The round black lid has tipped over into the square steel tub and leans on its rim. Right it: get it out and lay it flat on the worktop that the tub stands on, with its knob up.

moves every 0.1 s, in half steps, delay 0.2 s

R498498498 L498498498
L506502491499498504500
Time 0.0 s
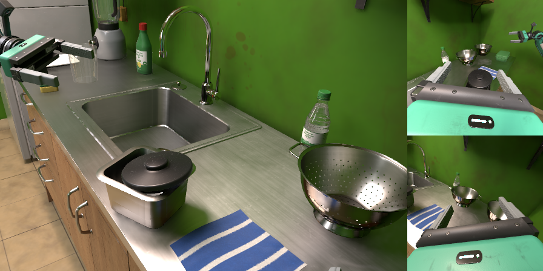C530 R543561294548507587580457459110e489621184 L438556411595507470469520407110e352631390

L518508481498494508494
L531516472495488515500
L537520469492484521496
L540522467491482525500
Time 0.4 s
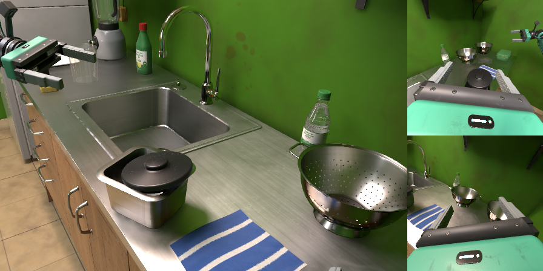C530 R543561293548507587580457459110e489621184 L442559408596512474472516405104e351631390

L537522469490480527495
L535524471492480529500e507474536
L532526472489480530495e518470543
L532526474489480530500e525466546
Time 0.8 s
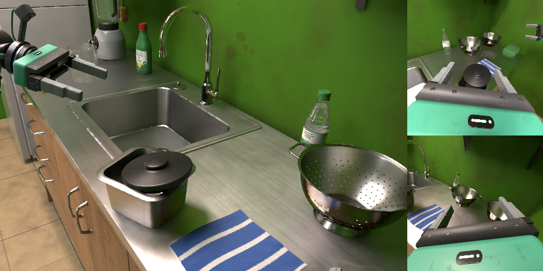C530 R543561293548507587580457459110e489621184 L450564402594530486484505401095e350626396

L532526476489480530496e531464545
L532528476490478529500e542466542
L530530476492478529495e553470538
L530532476491480531500e563474532
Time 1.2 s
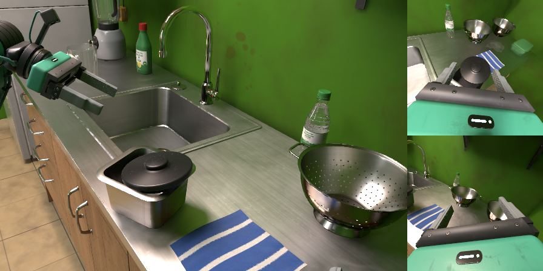C530 R543561293548507587580457459110e489621184 L458570396587549497500495400086e357619405

L531534478489480530496
L533540480490480529500
L530544482491484525500e543476519
L527542487494488519500e523476519
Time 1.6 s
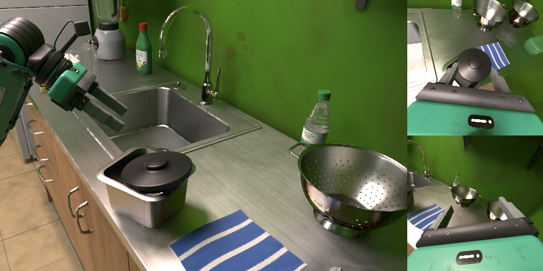C530 R543561293548507587580457459110e489621184 L465578392574567505517489402077e371614410

L522540494495492513500
L513528497496494507500
hold
L500500500
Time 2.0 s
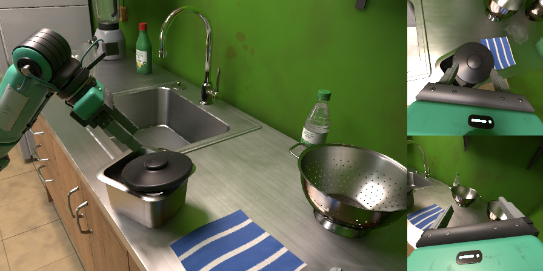C530 R543561293548507587581457459110e489621184 L470587391566575508525487404077e375612412

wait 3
L496498499
L494496499
hold
hold
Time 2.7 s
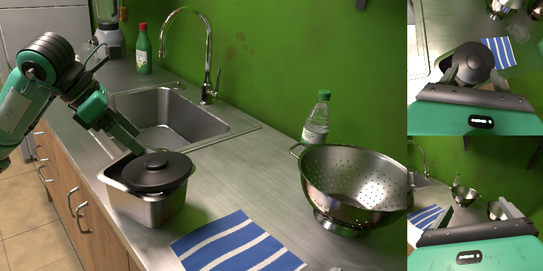C530 R543561293548507587581457459110e489621184 L471587391565575508526488404077e374612412

L500500500
L510506502
L520516504
L530528504
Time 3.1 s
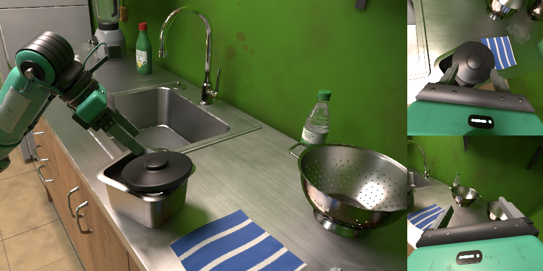C530 R543561293548507587581457459110e489621184 L471588391565575508526488404077e375612412

L534536505
L530538502
L522532501
L512522501500500498500
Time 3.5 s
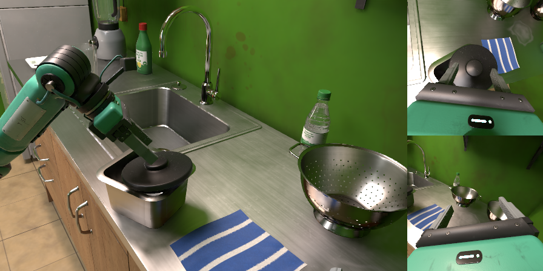C530 R543561293548507587581457459110e489621184 L478595392565575508526487404077e376615409

L506514499
hold
hold
L498498500
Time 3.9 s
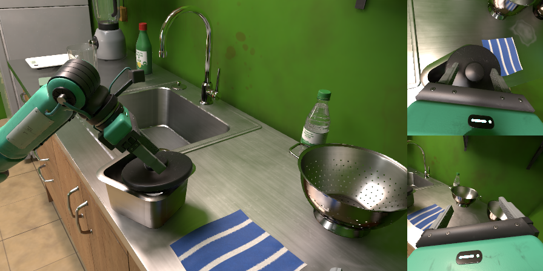C530 R543561293548507587581457459110e489621184 L481599392566575508526487404077e375616408

L498498500500500500460
L498498500500500500460
L498498500500500500460
L498500500500500500460
L498500500500500500490
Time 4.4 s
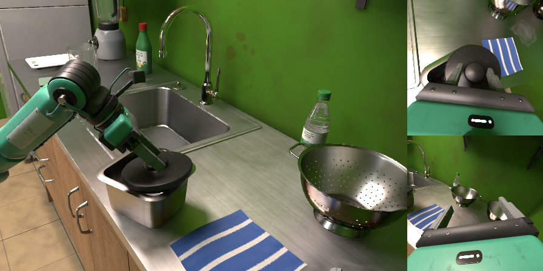C530 R543561293548507587581457459110e489621184 L481599392566575508526487404050e375616408

L498500500500500500490
L498500500500500500490
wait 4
L498486502
L501470506
L512456519502502500500
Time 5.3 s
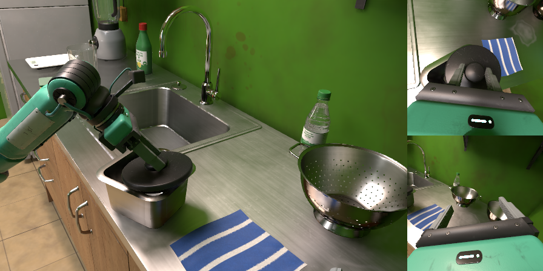C530 R543561293548507587581457459110e489621184 L481598392566575508526487404049e376616408

L526452532502502502500
L545454548503504505500
L559460561505506505500e564460516
L565472569505506507500
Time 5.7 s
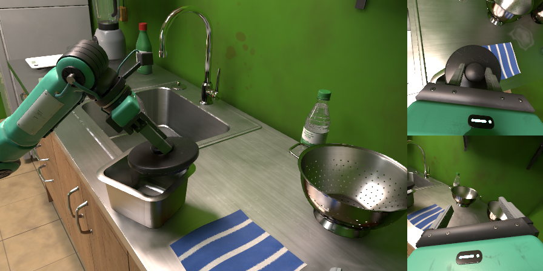C530 R543561293548507587580457459110e489621184 L486589399564576508524489404049e385609413

L569484570507506508500
L569496570507508508500
L569508570507508508500
L568524567507506508500
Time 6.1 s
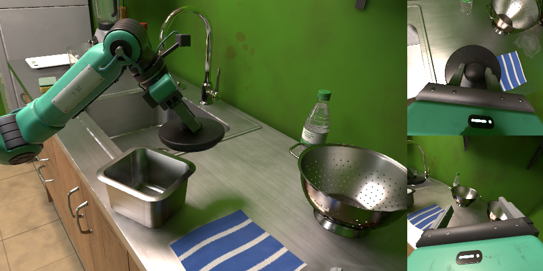C530 R543561293548507587581457459110e489621184 L501586414560580507520494402049e397600415

L561540562507504506500e540484492
L548560551505504503500e528502485
L538580541504502503500e516514483
L523592525e501526484
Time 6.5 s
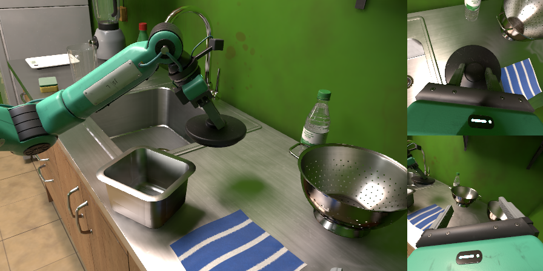C530 R543561293548507587581457459110e489621184 L515594428556583508516499401049e405596414

L512592513e491534484
L503584505e487534483
L498566502
L496546499
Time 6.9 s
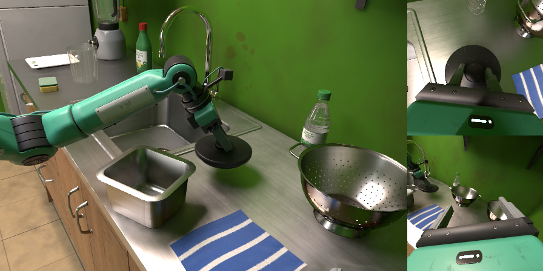C530 R543561293548507587581457459110e489621184 L519613432555583508516500401049e404602411

L496532499
L498514500
hold
hold
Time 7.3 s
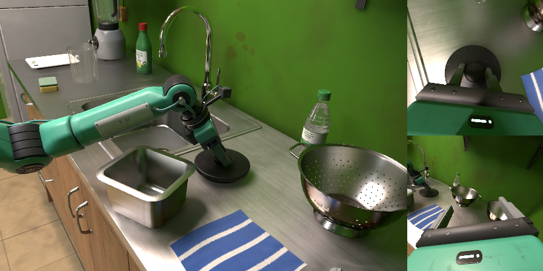C530 R543561293548507587581457459110e489621184 L519621432555583509516500401049e402605410

hold
L498500500
L498504500
L498508500
L496510499
L498498500
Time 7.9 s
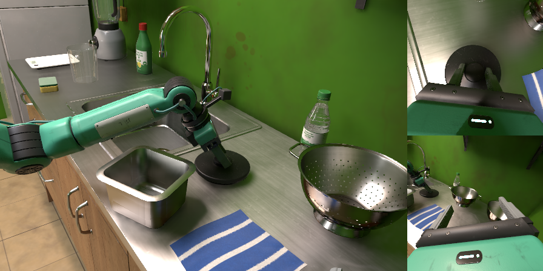C530 R543561293548507587581457459110e489621184 L519622432555583509516500401049e402606409

hold
hold
L496498499
hold
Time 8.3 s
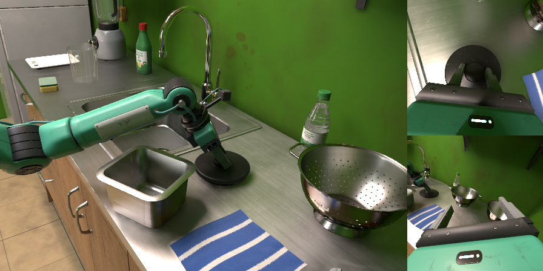C530 R543561293548507587581457459110e489621184 L519622432555583509516500401049e402605409

hold
L498498500500500500519
hold
hold
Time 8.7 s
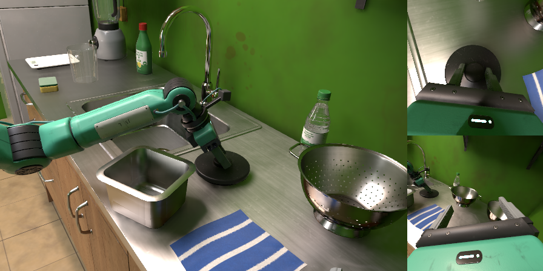C530 R543561293548507587581457459110e489621184 L519622432555583509516500401049e402606409

hold
L496498499500500500505
L496488499
L494474499500500500514
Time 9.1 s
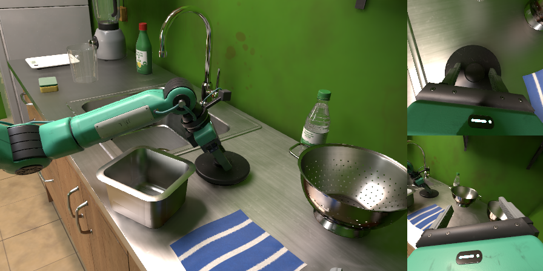C530 R543561293548507587581457459110e489621184 L519622432555583509516500401074e402606409

L490456500
L484442499500500500519
L478428497
L476422497500500500503
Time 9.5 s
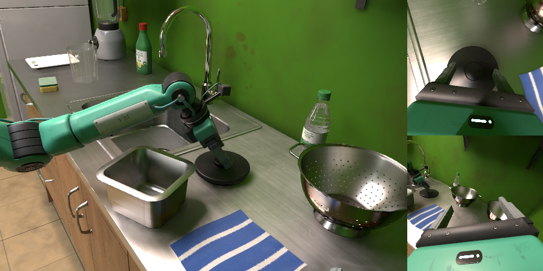C530 R543561293548507587581457459110e489621184 L517616432555583509516500401098e401603412

L474420497
L472422496e503476513
L475434495
L478446495
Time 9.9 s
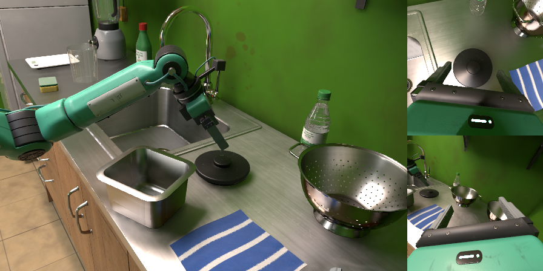C530 R543561293548507587581457459110e489621184 L513599431555583509516500401110e401597415

L486468499
L492484500
hold
hold
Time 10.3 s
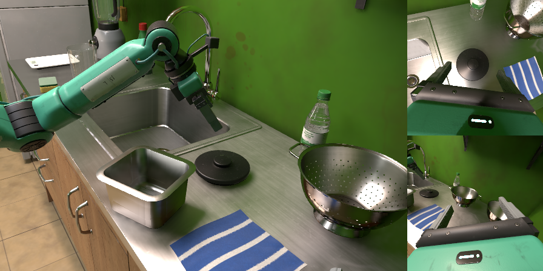C530 R543561293548507587581457459110e489621184 L509590430555583509516500401110e401594417

hold
hold
hold
hold
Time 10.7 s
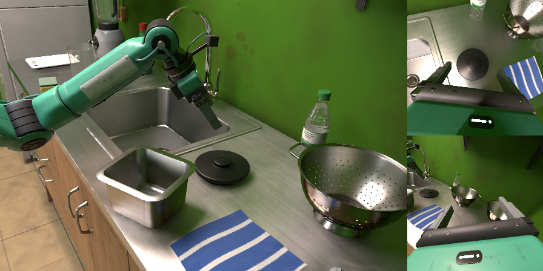C530 R543561293548507587581457459110e489621184 L509590430555583509516500401110e401594417

hold
hold
hold
hold
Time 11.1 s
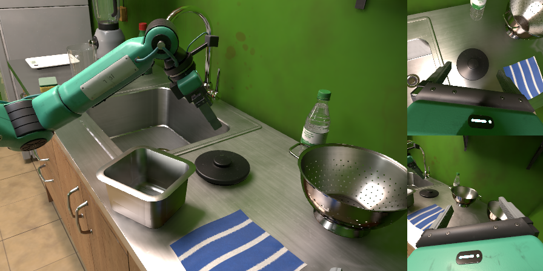C530 R543561293548507587581457459110e489621184 L509590430555583509516500401110e401594417

done
